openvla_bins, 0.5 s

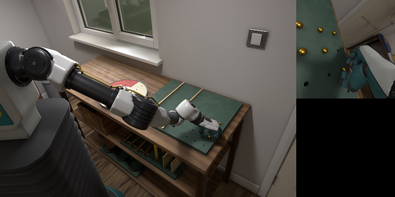R 308 195 998, 18 89 43, 98 -18 -3, 11, tips 17 29 106, 17 65 107, 7 44 74, -10 40 66, -21 39 60. Base. Camera 814, -11 -79 -60

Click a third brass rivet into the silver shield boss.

128 130 130 128 128 129 9 128 132 128 128 124 128 128 128 128 128 128 128 128 128 128 128 128 128
